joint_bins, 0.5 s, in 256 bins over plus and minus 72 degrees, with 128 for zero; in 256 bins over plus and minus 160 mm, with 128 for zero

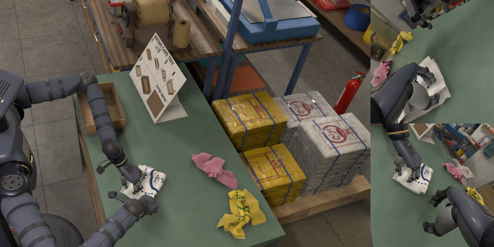R joints 84 78 -89 112 95 -50 -7, 487 -298 940, -5 4 -100, 77 63 -1, 45, tips 15 17 124, 24 77 125, 6 77 125, -10 40 66, -21 39 60. L joints 92 8 -113 96 56 -42 60, 490 -119 858, 0 0 -100, -66 75 0, 28, tips 15 -28 123, 24 -71 125, 6 -70 124, -10 -41 60, -21 -40 54. Torso joints 668. Base. Camera 226 -1037 2270, 33 62 -72, 93 -36 11

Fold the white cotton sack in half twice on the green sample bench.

128 128 128 128 128 128 128 120 128 128 128 128 128 128 128 128 128 128 128 128 128 128 128 130 129 128 131 126 128 131 122 128 137 129 128 122 128 128 123 129 128 128 132 127 128 130 128 128 128 128
